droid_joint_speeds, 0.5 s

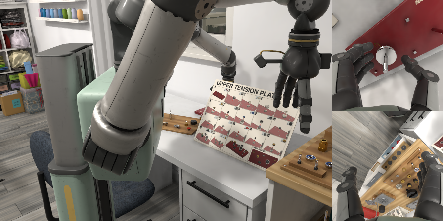R joints 155 18 -123 94 -84 59 60, 467 -131 376, 0 0 -100, 0 100 0, 126, tips 0 -75 145, 23 74 147, 0 74 147, -23 74 147. L joints -31 127 -27 75 -32 45 21, 393 731 57, 0 0 -100, -15 99 0, 58, tips 0 38 145, 23 -37 146, 0 -37 147, -23 -36 146. Torso joints 566. Base. Camera 261 -788 629, -12 93 -35, 99 11 -4

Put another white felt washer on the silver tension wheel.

[0.00, 0.00, 0.00, 0.00, 0.00, 0.00, 0.00, 0.00, 0.000, 0.000, 0.000, 0.000, 0.000, 0.000, 0.000, 0.000, 0.000, 0.000, 0.000, 0.000, 0.23, 0.12, -0.14, 0.07, -0.09, 0.11, -0.06, 0.54, 0.000, 0.000, 0.000, 0.000, 0.000, 0.000, 0.000, 0.000, 0.000, 0.000, 0.000, 0.000, 0.000, 0.000, 0.000, 0.000]
